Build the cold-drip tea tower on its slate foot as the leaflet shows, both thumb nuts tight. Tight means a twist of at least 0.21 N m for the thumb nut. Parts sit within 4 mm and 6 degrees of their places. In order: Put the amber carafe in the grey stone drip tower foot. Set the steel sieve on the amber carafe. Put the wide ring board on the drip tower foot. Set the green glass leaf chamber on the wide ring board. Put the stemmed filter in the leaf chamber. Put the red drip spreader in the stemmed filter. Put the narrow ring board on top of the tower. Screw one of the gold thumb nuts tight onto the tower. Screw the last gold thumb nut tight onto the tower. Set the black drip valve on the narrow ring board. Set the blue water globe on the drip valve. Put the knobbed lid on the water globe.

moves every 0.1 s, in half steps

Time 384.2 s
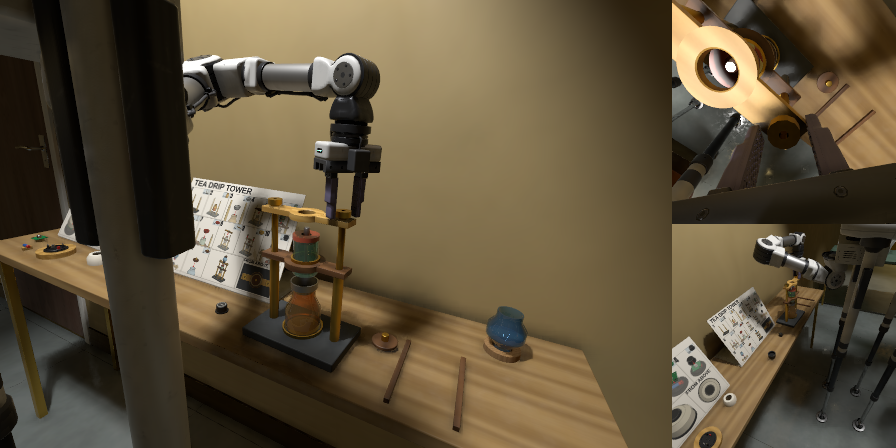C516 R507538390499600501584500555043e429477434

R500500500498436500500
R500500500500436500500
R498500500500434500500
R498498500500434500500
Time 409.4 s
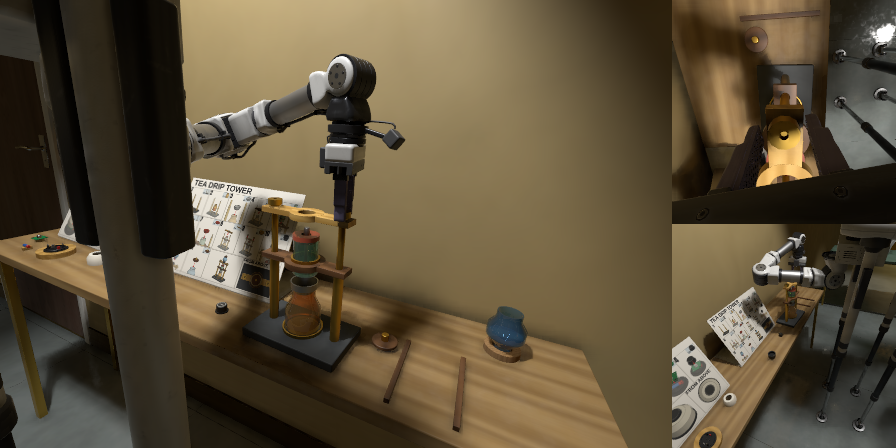C516 R507538389502600500478501402043e436506440

R500500500500442500500
R500500500498436500500
R500500500498434500500
R500500500498436500500
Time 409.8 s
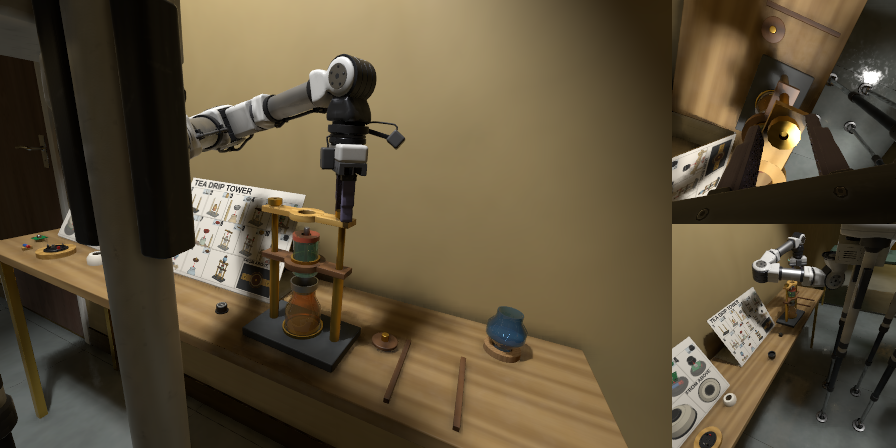C516 R507538389502600500523500403043e435502440

R500500500500436500500
R500500500500436500500
R500500500500434500500
R500498500498434500500
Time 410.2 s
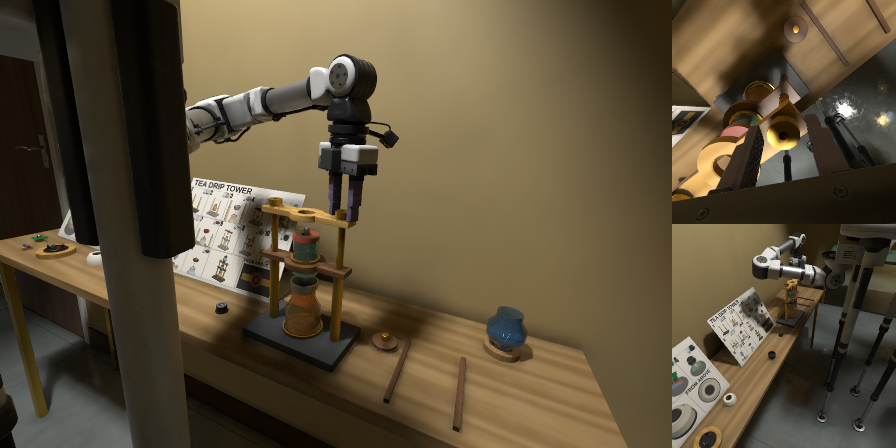C516 R507538389501600501565500424043e433496439

R500498500498436498500
R500500500498436498500
R500502500500436500500
R500500500500436500500
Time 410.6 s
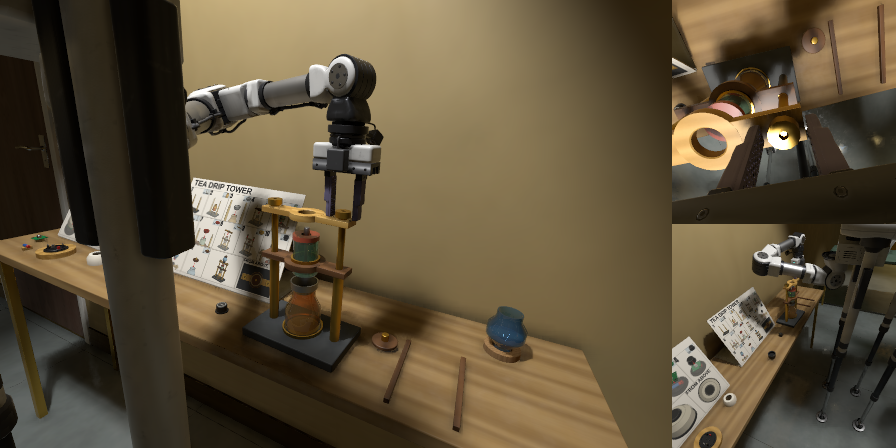C516 R507538389501600501592499460043e431491438

R500500500498436500500
R500500500498434500500
R500500500498434500500
R500500498500436500500
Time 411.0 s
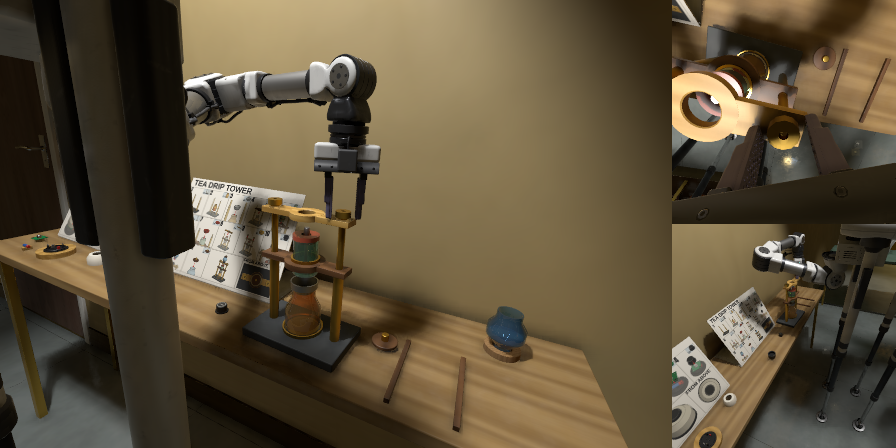C516 R507538389501600500600499506043e430486437

R500500500500436500500
R500498500498436500500
R500498500498436498500
R500500500498436498500
